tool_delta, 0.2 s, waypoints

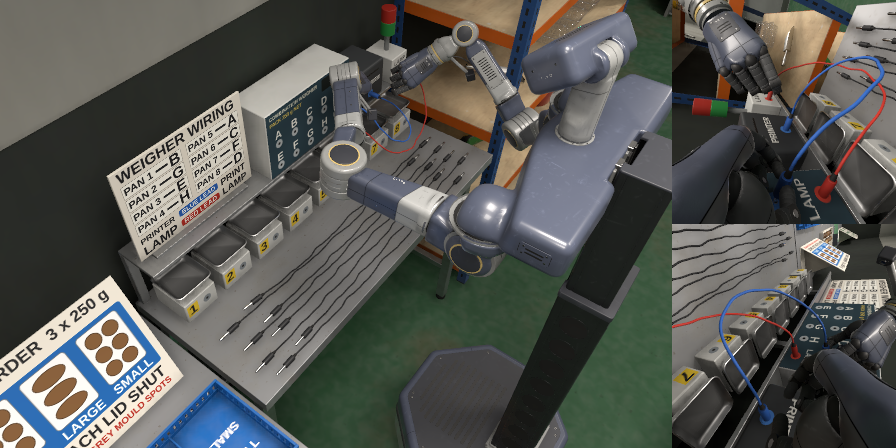R 168 959 1414, -52 70 49, -61 10 -79, 9, tips 18 30 106, 18 64 108, 6 43 74, -10 40 66, -21 39 60. L 25 945 1322, -39 83 40, -70 1 -71, 3, tips 19 -34 107, 18 -58 107, 7 -45 63, -10 -43 55, -22 -42 50. Base. Camera 1236, 0 74 68, 100 1 0

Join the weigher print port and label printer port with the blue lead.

R500501500500500500499t501500501i501498499m500500500r500500500l500500500 L496501501500488500498t500493497i501507496m500500500r500501500l500500500 B500500500
